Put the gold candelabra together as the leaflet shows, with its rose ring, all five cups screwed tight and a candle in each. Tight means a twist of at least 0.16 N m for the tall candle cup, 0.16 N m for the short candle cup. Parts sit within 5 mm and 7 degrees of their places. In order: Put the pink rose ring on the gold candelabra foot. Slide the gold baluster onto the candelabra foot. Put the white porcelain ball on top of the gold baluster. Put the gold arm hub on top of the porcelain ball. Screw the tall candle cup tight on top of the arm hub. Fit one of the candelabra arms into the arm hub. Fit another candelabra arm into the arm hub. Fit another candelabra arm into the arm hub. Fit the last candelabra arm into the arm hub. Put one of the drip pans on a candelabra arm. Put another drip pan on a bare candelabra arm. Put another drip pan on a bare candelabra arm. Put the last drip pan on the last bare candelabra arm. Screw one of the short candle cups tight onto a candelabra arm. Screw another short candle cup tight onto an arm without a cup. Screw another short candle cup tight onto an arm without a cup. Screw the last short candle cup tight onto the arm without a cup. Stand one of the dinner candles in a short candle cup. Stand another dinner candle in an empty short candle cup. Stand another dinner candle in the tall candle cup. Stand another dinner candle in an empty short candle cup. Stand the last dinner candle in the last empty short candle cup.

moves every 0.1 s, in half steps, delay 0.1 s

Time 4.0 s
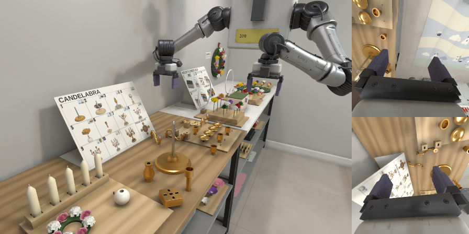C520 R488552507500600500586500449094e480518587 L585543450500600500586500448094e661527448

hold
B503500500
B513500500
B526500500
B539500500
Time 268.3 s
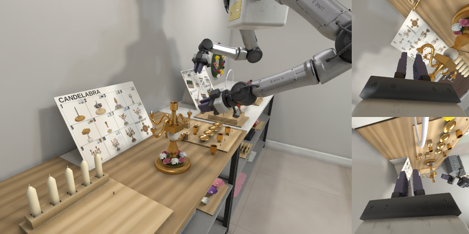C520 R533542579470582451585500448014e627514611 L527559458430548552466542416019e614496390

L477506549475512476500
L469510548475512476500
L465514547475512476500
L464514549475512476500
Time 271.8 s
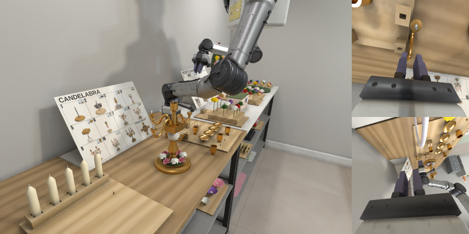C520 R533542579470582451585500448014e627514611 L496599490500600501451501413019e544526430

L498512500
L500512500e495498503
L500512500
L500512500498498500500
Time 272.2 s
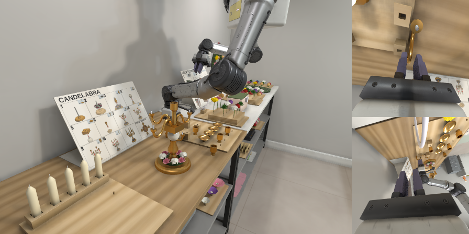C520 R533542579470582451585500448014e627513611 L496601490500600500451501413019e544526431

L500510500
L500510502500500500500
L500508500
L500506500
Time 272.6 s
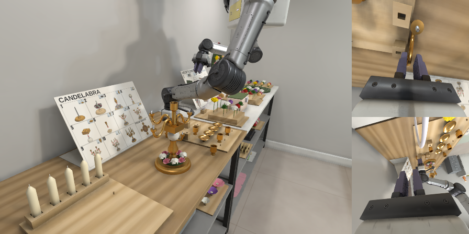C520 R533542579470582451585500448014e627513611 L495603490500600500452500412019e544526432

hold
hold
hold
L500500500500500500482
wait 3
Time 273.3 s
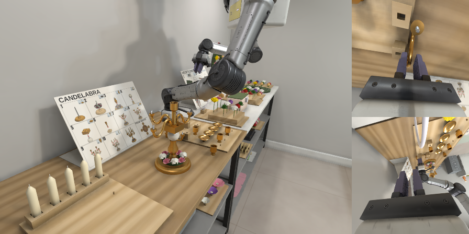C520 R533542579470582451585500448014e627513611 L496604490500600500452500413017e544526432

hold
hold
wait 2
L498492500
L498482498
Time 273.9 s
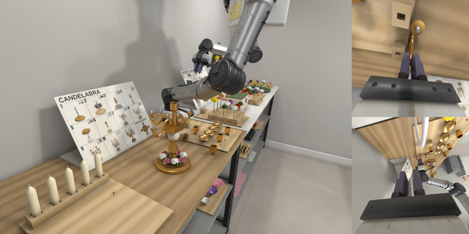C520 R533542579470582451585500448014e627513611 L496604490500600500452500413009e544526432

L497464495
L497450493
L497434492
L499426492
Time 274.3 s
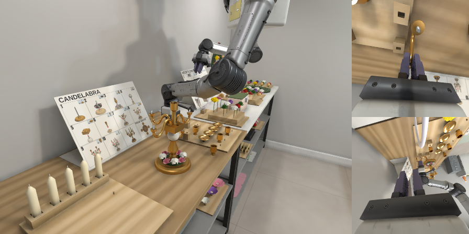C520 R533542579470582451585500448014e627513611 L495596490500600500451500413009e543525427

L502422488
L508424485
L513426478500502500500
L518426474500504500500e498480455
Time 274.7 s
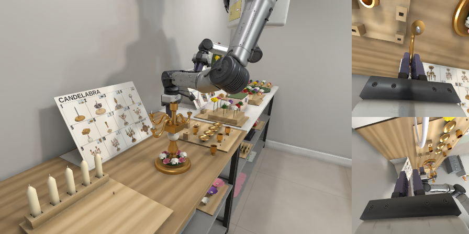C520 R533542579470582451585500448014e627513611 L496580487500600500451500413009e544522420

L522428473498504500500
L524432473498504500500
L524434473500504500500
L522434473500504500500
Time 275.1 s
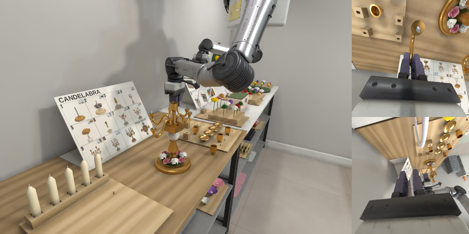C520 R533542579470582451585500448014e627514611 L501565481500600500449500414009e544517411

L522432471
L523434469498504500500
L524442459498504500500
L524452449498504502500
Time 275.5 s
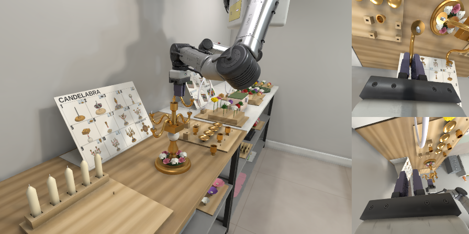C520 R533542579470582451585500448014e627514611 L505552475499600499446499416009e546513403

L523468437500504500500
L523482429500504500500
L523492425500504500500
L522498422
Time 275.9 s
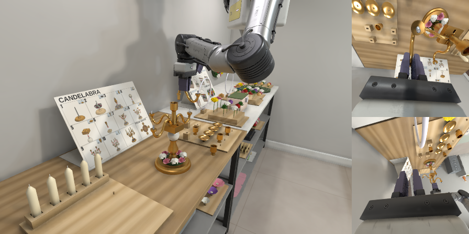C520 R533542579470582451585500448014e627514611 L510546462499600499444498417009e552503390

L522500422498504500500
L522500422498504500500
L521500424498504500500
L521502424500504502500
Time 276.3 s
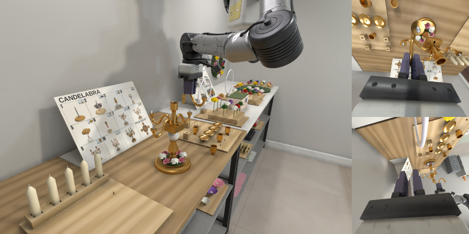C520 R533542579470582451585500448014e627514611 L515546446498600498442498418009e561489377

L515504423500504502500
L507510426
L487524437500502500500
L471540449
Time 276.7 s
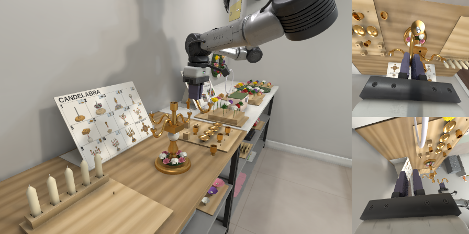C520 R533542578470582451585500448014e627514611 L517547431497600498440497420009e566476370

L462544468
L464540481
L473530494
L483520504
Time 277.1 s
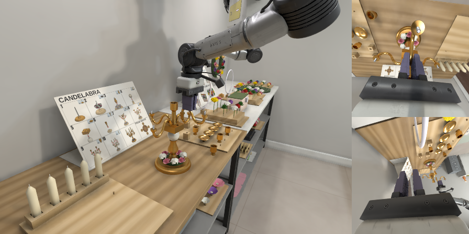C520 R533542579470582451585500448014e627514611 L510556425498600498440497420009e564480372

L491508505
L497502504
hold
hold
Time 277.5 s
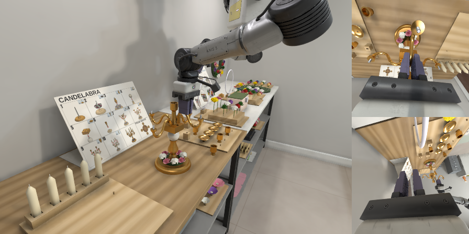C520 R533542579470582451585500448014e627514611 L509558426497600498440497420009e564482373

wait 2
L498500500
hold
L496502501
L495504503498500498500
L493506505
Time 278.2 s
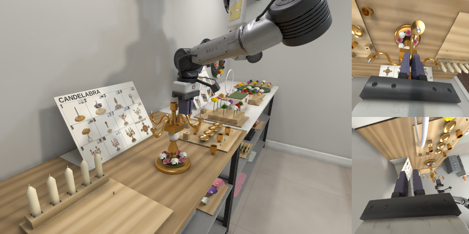C520 R533542579470582451585500448014e627514611 L508558426498600498440497420009e563483373

L495506503
L498508502
L500508500
L500508500
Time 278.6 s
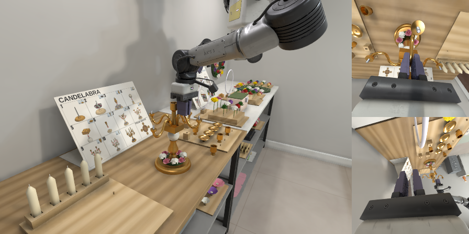C520 R533542579470582451585500448014e627514611 L507559427498600497440497420009e563485374

L500508498
L500510498
L500510500
L500508500
